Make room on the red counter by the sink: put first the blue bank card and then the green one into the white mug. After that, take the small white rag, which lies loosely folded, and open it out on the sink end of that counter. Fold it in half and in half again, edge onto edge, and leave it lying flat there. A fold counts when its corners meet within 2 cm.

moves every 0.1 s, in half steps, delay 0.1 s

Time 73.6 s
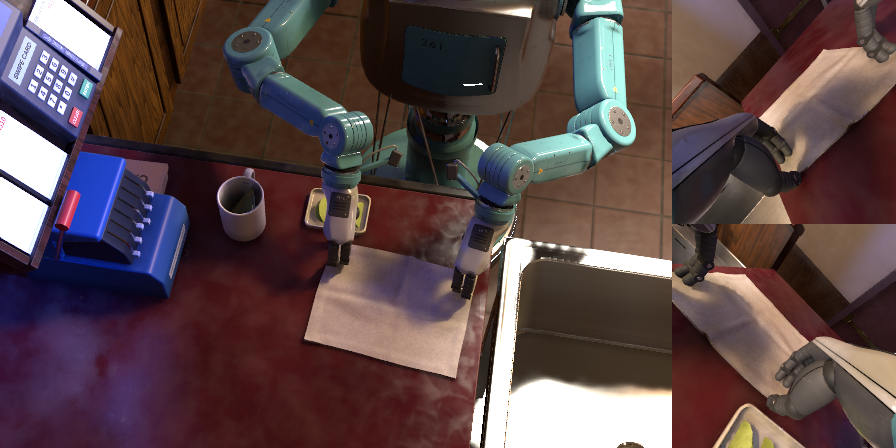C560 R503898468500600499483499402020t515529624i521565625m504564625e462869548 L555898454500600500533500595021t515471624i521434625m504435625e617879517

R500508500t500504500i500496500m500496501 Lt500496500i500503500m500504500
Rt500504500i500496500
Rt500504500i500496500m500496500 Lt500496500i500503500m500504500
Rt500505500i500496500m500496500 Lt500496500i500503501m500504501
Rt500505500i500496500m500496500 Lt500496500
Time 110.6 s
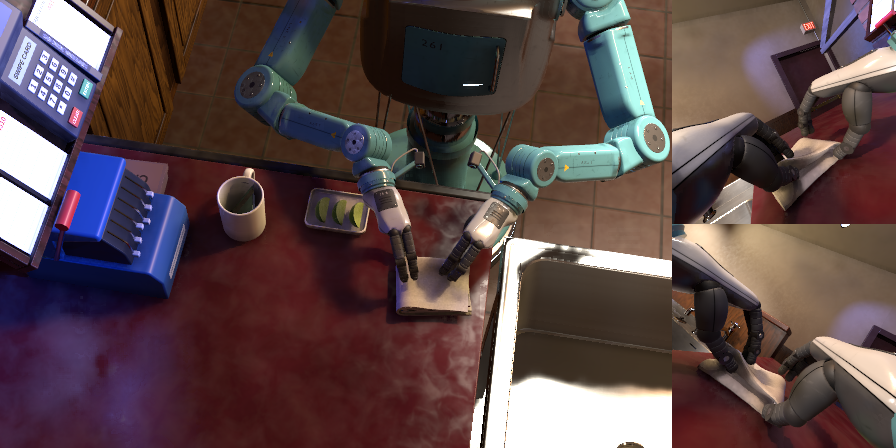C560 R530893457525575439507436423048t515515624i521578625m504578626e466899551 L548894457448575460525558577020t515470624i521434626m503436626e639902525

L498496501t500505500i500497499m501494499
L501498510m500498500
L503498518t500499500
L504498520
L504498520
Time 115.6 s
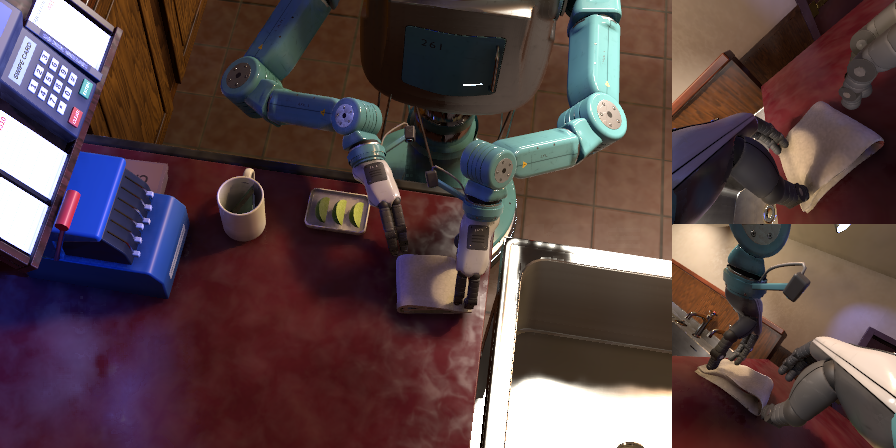C560 R526887466525575439507436424049t515514625i521578625m504578626e459898555 L553896452494600498503502600061t515491625i521415626m504415625e612875517

L502510499502500499500
hold
Li500499500m500498500
hold
Li500499500
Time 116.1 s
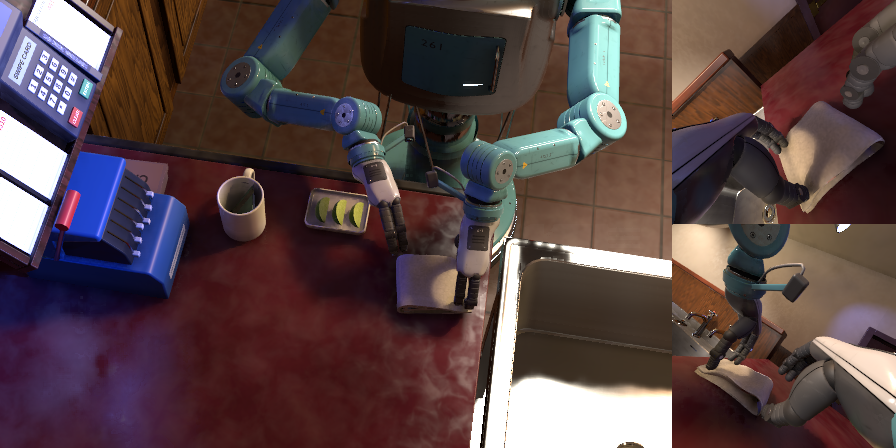C560 R525887466525575439507436423049t515515625i521578625m504578626e459898555 L553896451494600499503501600061t515491625i521415625m504415625e611875517

R501502498 Lt499503499
hold
hold
Lt499504500i500499501
hold
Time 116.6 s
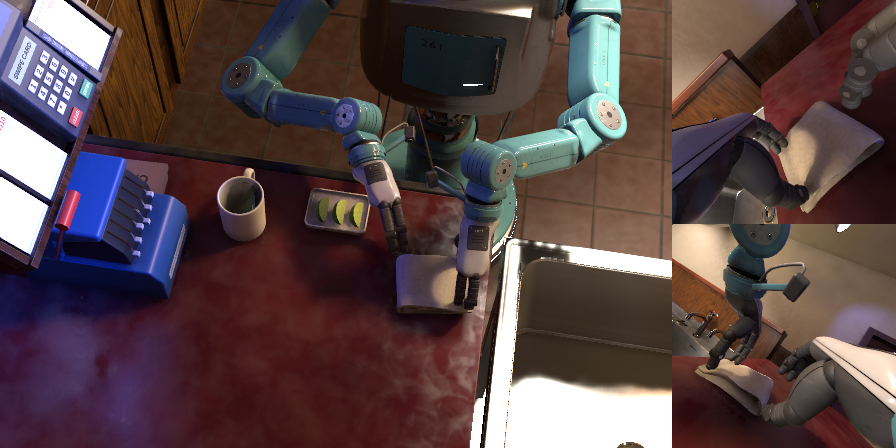C560 R526887466525575439507436423049t515515625i521578625m504578626e459898555 L553896452494600499503501600062t515492624i521415625m504415625e611875517

hold
hold
L502498499
L502488499
R499500498 L502476499t499502501m500499501
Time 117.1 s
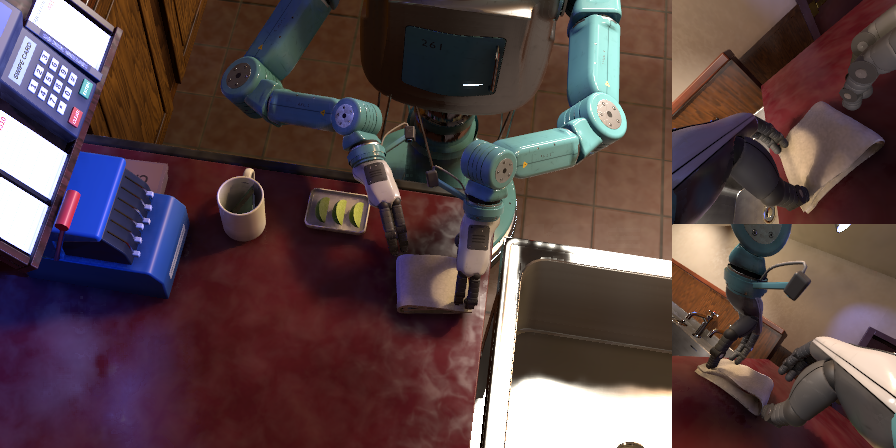C560 R526887466525575439507436423049t515515625i521578625m504578626e459898555 L553895452495600499503501600063t515493624i521415626m504414625e611875517

L507466502
L528456508496506501500t500495500m500501500
L552452512494510500500t501488499i500504499m500504499e562490498
L574452516492514500500t502480498i499510499m500507498
L583454519490516501500t501500500i500499500m500501500
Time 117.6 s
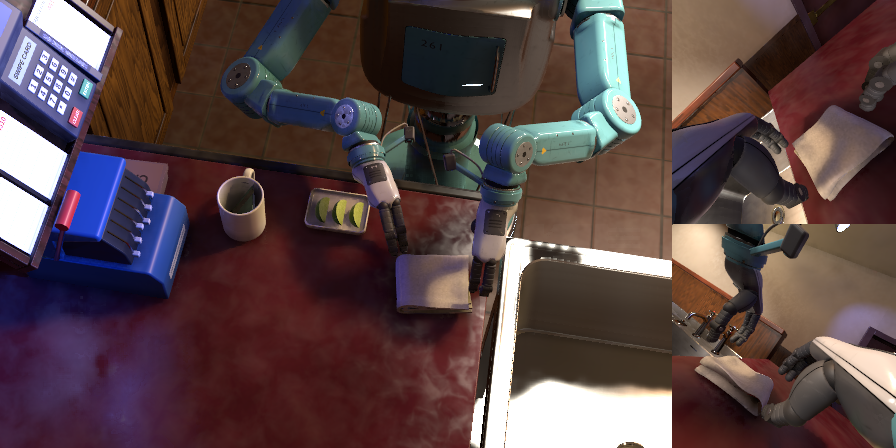C560 R526887466525575439507436423049t515515625i521578625m504578626e459898555 L560885453494600496508505600057t515488624i521416625m504416625e617871517

L585456520490518503500t500507500i500497500m500498500
L583458519492518502500m500496501
L569464515494514500500
L552472512496510499500
L529484506498506501500
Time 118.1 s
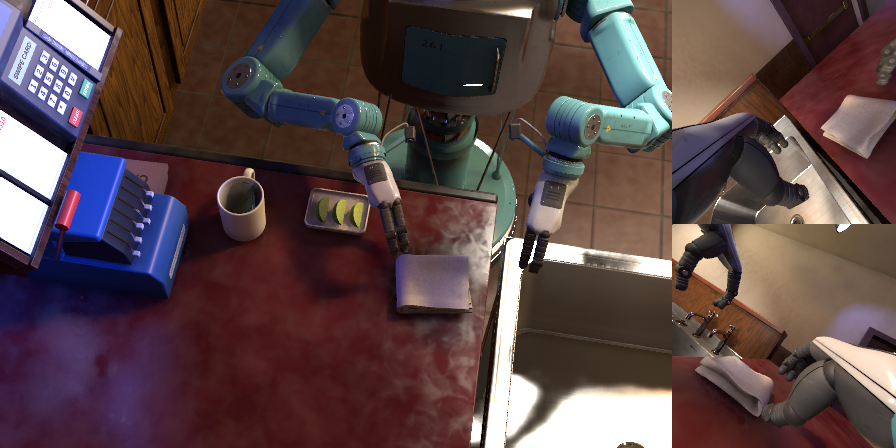C560 R526887466525575439507436423049t515515625i521578625m504578626e459898555 L580875457492599489522513597061t515491624i521415625m504415625e638872519

hold
hold
hold
hold
hold
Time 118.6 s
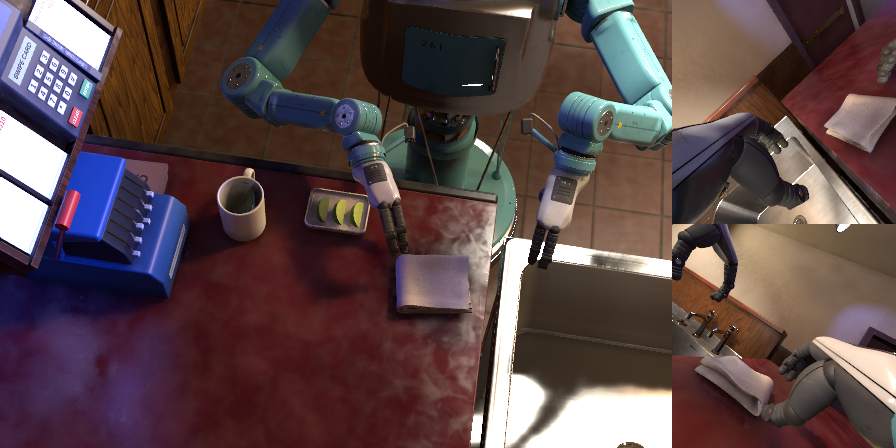C560 R526887466525575439507436423049t515515625i521578625m504578626e459898555 L583873458492599488524513596061t515491624i521415625m504415625e641872520

R477470515509500503500
R455440530519500509500
R441422539524498510500
R443426540526498509500
R442426538526500511500e473420508
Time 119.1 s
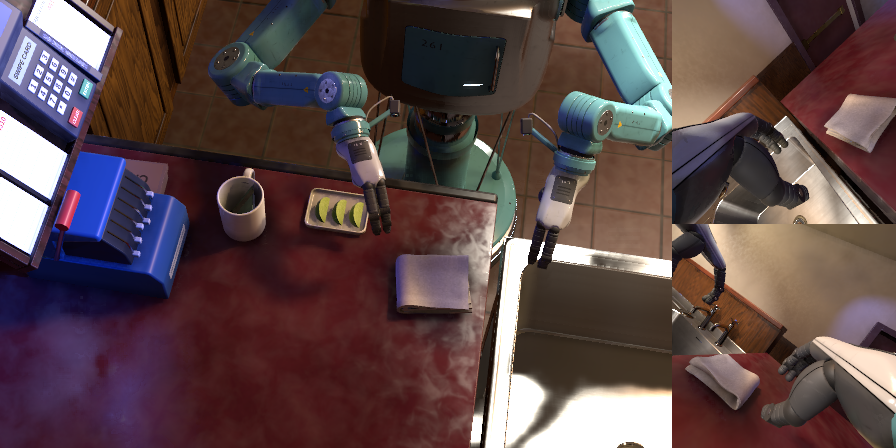C560 R516876472521584450510447416049t515515625i521578625m504578626e454888555 L583873458492599488523513596061t515491624i521415625m504415625e641872520

R448430536524500510500
R468454524516500506500
R488484510
hold
R499500498
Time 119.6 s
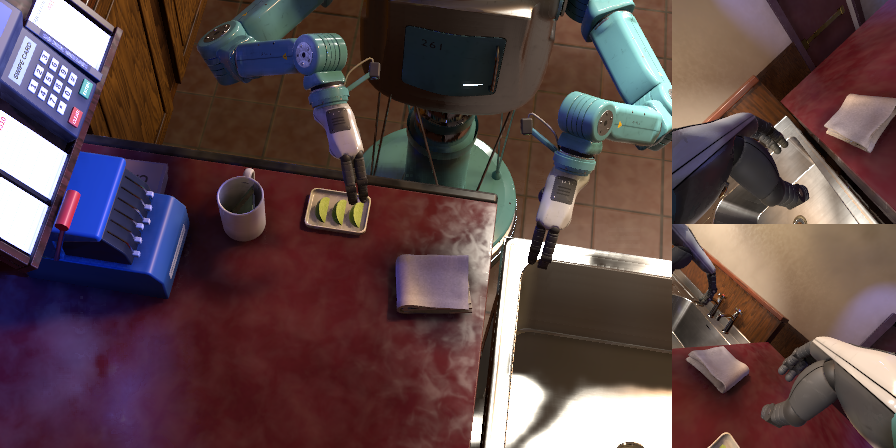C560 R508865479516591462513460409049t515515625i521578625m504578626e450874556 L583873458492599488523513596061t515491624i521415625m504415625e641872520

hold
hold
hold
hold
hold
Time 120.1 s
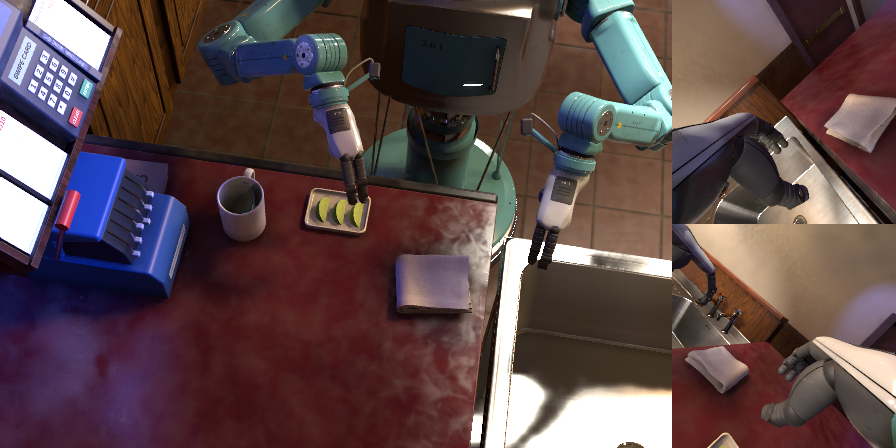C560 R508864479516591462513460409049t515515625i521578625m504578626e450874556 L583873458492599488523513596061t515491624i521415625m504415625e641872520

hold
hold
hold
hold
hold
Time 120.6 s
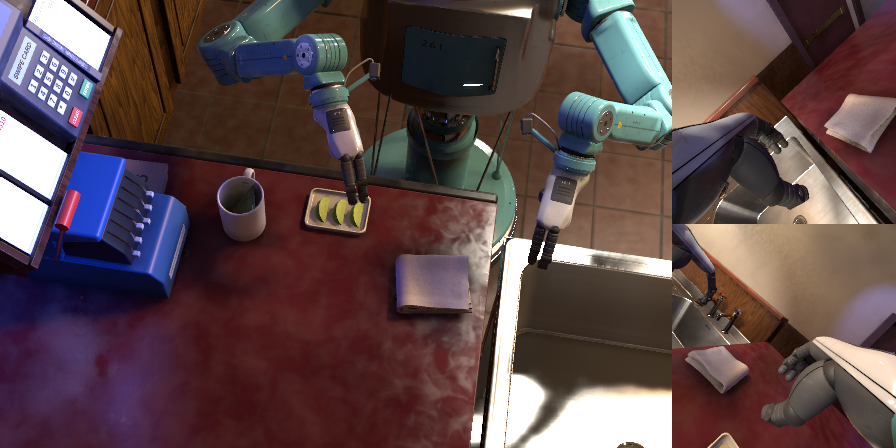C560 R508864479516591462513460409049t515515625i521578625m504578626e450874556 L583873458492599488523513596061t515491624i521415625m504415625e641872520

hold
hold
hold
hold
hold
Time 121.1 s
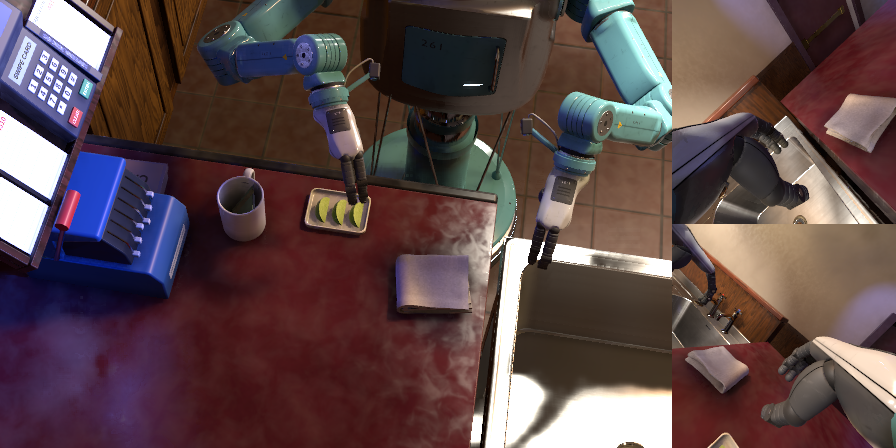C560 R508865479516591462513460409049t515515625i521578625m504578626e450874556 L583873458492599488523513596061t515491624i521415625m504415625e641872520

done
